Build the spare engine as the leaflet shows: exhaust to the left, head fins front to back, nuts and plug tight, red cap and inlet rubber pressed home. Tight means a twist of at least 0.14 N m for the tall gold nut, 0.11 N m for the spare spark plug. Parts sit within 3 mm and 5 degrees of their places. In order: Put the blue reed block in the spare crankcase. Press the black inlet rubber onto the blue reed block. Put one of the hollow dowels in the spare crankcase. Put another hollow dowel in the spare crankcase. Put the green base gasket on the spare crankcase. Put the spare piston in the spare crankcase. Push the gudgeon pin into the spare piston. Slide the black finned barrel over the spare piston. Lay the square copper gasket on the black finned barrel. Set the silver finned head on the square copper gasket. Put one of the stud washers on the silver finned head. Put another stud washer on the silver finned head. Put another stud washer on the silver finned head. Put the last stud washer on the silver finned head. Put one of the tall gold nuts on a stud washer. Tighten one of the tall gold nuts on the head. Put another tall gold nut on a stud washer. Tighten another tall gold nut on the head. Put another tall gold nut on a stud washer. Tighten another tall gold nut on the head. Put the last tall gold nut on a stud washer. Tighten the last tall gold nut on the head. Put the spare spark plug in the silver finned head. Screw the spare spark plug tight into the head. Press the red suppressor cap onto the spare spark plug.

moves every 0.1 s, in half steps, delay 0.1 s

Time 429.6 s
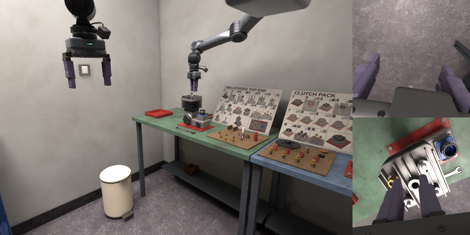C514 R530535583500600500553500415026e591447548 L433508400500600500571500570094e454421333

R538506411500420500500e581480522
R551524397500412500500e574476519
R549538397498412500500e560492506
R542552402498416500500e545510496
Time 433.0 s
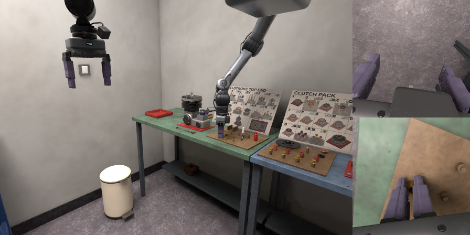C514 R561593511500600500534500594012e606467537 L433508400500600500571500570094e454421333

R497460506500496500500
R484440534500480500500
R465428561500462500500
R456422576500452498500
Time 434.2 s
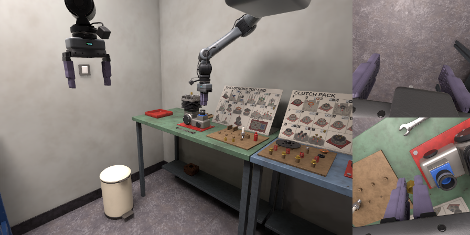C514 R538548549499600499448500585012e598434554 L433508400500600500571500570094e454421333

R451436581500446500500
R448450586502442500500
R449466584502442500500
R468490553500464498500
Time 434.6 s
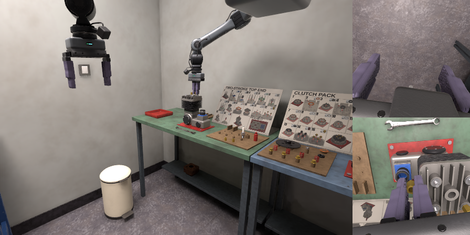C514 R527535568499600500417500556012e586426554 L433508400500600500571500570094e454421334

R491508517500488500500
R502512498
R502504500502500500500
R498500502
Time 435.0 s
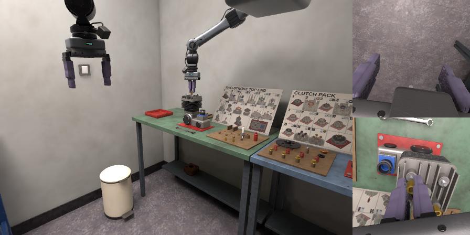C514 R525536572500600500411500546012e584426553 L433508400500600500571500570094e454421334

hold
hold
hold
R500508498
R502516498
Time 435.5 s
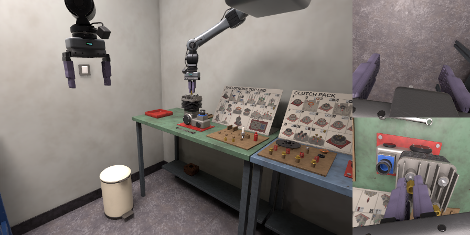C514 R525536572500600500412500547012e584427553 L433508400500600500571500570094e454421334

R500516498
R500512498
R500510498
R500508500
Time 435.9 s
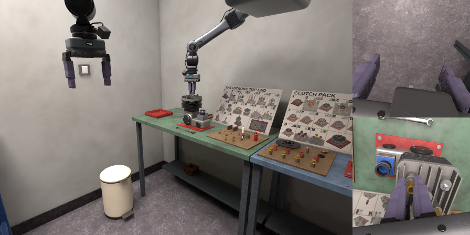C514 R525539572500600500411500547012e583428553 L433508400500600500571500570094e454421334

R500504500
R500504500
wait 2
R500504500500550500500
R498504500500598500500
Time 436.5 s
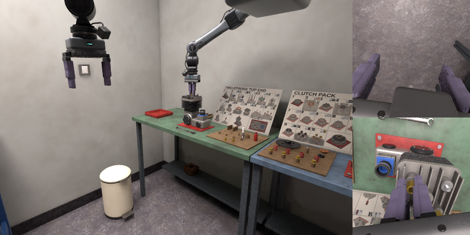C514 R525540572500600500420500560012e583430552 L433508400500600500571500570094e454421334

R498504500500614500500
R500504500500616502500
R500504500500616502500
R500504500500616500500
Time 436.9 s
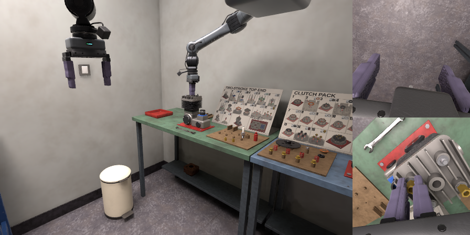C514 R525540572500600500495500600012e586435552 L433508400500600500571500570094e454421333

R500504500500618500500
R500504500500618500500
R500504500500616500500
R500504500500616502500
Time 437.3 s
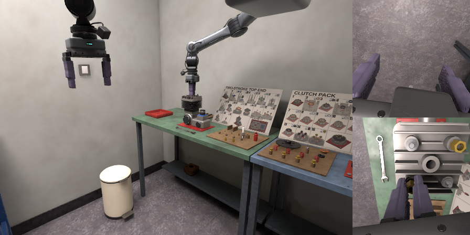C514 R525540572500600500574500567012e587440550 L433508400500600500571500570094e454421334

R500504500500618502500
R500504500500618500500
R500504500500616500500e501516494
R500504498500616500500
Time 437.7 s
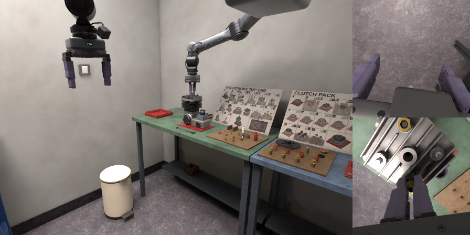C514 R525540573500600500599500484012e589445549 L433508400500600500571500570094e454421333

R500504498500616500500
R500502498500618502500
R500502498500618500500
R500502498500616500500
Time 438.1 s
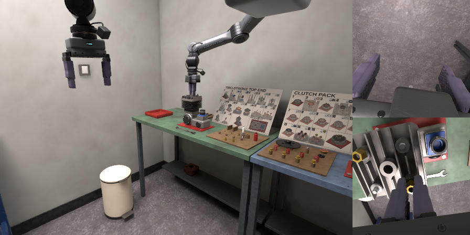C514 R525540572500600500549500413012e589449547 L433508400500600500571500570094e454421333

R500502498500616502500
R498502498500616502500
R498502498500616500500
R498502498498616500500
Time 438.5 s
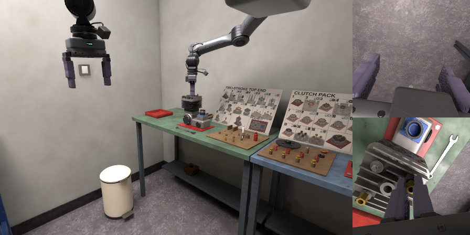C514 R525540572500600500463500407012e590453545 L433508400500600500571500570094e454421333

R498500498500616502500
R498500498500610500515
R498500500498572500507
R500500500500522502500
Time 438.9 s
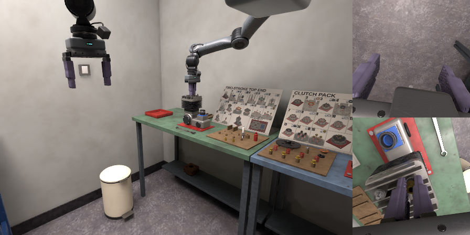C514 R525540572500600500410500457012e589456542 L433508400500600500571500570094e454421333

R500500500500460500500
R500500500500410500500
R498498502500390502500
R502500502500388500500
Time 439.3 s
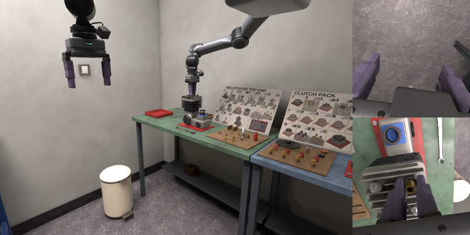C514 R525540572500600500446500416019e590454544 L432508400500600500571500570094e454421333

R502500502500386500500e498476514
R500500500500386500500
R500500502500386500500
R500500500500386500500
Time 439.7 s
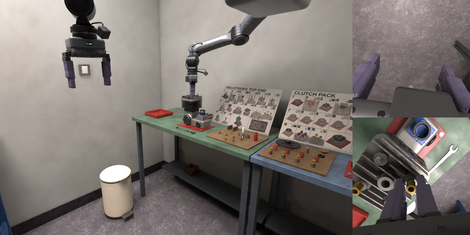C514 R525540572500600500530500405019e589450546 L433508400500600500571500570094e454421333

R500500500500386500500
R500500500500386500500
R498500500500388500500
R498498500500388500500
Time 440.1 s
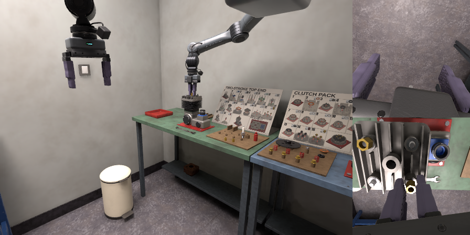C514 R525540572500600500593500463019e589446548 L433508400500600500571500570094e454421333

R500498500500386500500
R500500502500386502500
R500500500500386502500
R500500500500388500500
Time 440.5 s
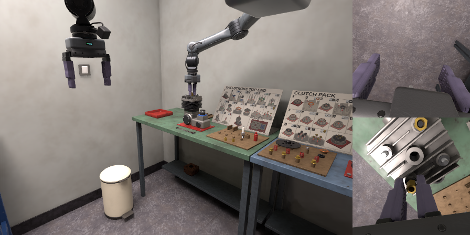C514 R525540572500600500588500548019e588442550 L433508400500600500571500570094e454421333

R500500500500388500500
R498500500500386500500
R502500500500386500500e493472507
R500500500500386502500
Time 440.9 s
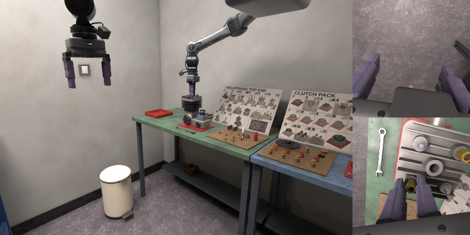C514 R525540572500600500519500598019e586437551 L433508400500600500571500570094e454421333

R500500500500386500500
R500500500500388500500
R498498500500388500500
R500500500500394500481
